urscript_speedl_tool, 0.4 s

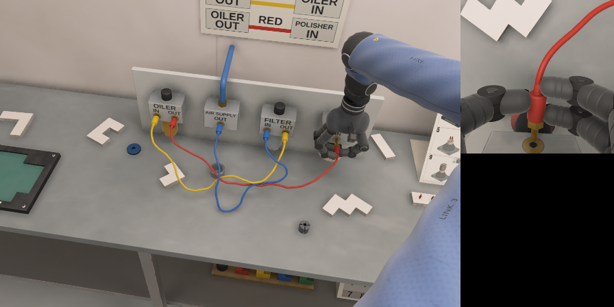R 338 871 779, -1 100 -2, -99 0 14, 8, tips 0 -17 157, 15 11 160, -15 16 160. Base. Camera 1883, 3 75 66, 100 -3 0

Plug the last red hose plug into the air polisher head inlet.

speedl(in_tool([-0.023, 0.001, 0.001, 0.00, 0.00, 0.00]), a=5)
rq_move(255)
set_thumb([0.000, 0.000, 0.000])
set_index([0.000, 0.000, 0.000])
set_middle([0.000, 0.000, 0.000])
set_base([0.000, 0.000, 0.000])
